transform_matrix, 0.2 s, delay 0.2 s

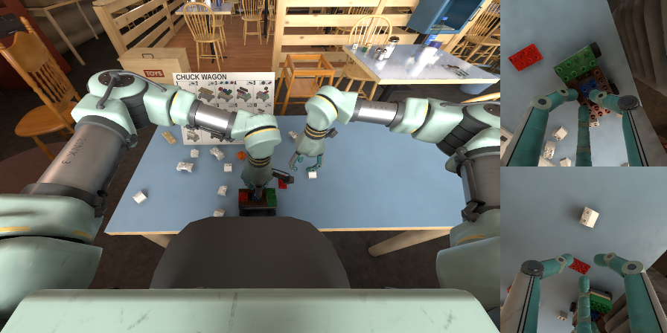R 476 -187 814, 0 0 -100, -100 5 0, 37, tips 0 -27 147, 23 13 146, -23 14 146. L 385 -24 802, 0 1 -100, -100 -3 0, 21, tips 0 18 146, 17 -9 147, -16 -9 147. Base. Head 0 52. Camera 102 -1 1284, 62 0 -79, 0 -100 0
right matrix: -0.049 -0.999 0.002 0.476 -0.999 0.049 0.004 -0.187 -0.004 -0.002 -1.000 0.814; gripper: 0.037; thumb: 0.000 -0.027 0.147; index: 0.023 0.013 0.146; middle: -0.023 0.014 0.146
left matrix: 0.033 -0.999 -0.005 0.385 -0.999 -0.033 0.005 -0.024 -0.006 0.005 -1.000 0.802; gripper: 0.021; thumb: 0.000 0.018 0.146; index: 0.017 -0.009 0.147; middle: -0.016 -0.009 0.147
base: 0.000 0.000 0.000
head: -0.001 0.901

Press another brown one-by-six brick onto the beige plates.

right matrix: -0.049 -0.999 0.002 0.476 -0.999 0.049 0.003 -0.187 -0.003 -0.002 -1.000 0.814; index: 0.022 0.014 0.147
left matrix: 0.033 -0.999 0.003 0.385 -0.999 -0.033 0.006 0.000 -0.006 -0.004 -1.000 0.802; index: 0.016 -0.009 0.147
head: 0.002 0.900
